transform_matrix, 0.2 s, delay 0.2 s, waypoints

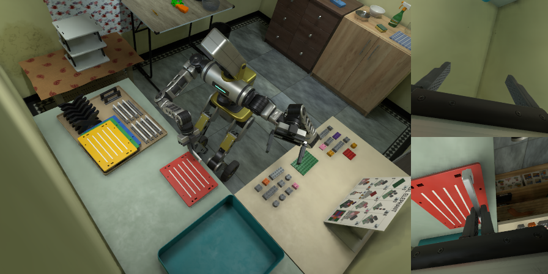R 423 98 102, 6 41 -91, -99 14 0, 7. L 392 490 482, 93 34 -17, -34 94 0, 110. Base. Camera 1027 524 1268, -50 -30 -81, -65 75 12
right matrix: -0.133 -0.989 0.056 0.423 -0.899 0.145 0.414 0.098 -0.418 0.005 -0.909 0.102; gripper: 0.007
left matrix: -0.162 -0.343 0.925 0.392 -0.062 0.939 0.338 0.490 -0.985 -0.002 -0.173 0.482; gripper: 0.110
base: 0.000 0.000 0.000

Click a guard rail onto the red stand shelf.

right matrix: -0.081 -0.996 0.033 0.427 -0.903 0.087 0.421 0.175 -0.422 0.004 -0.907 0.083; gripper: 0.000
left matrix: -0.177 -0.337 0.925 0.392 -0.063 0.942 0.331 0.490 -0.982 0.000 -0.187 0.482
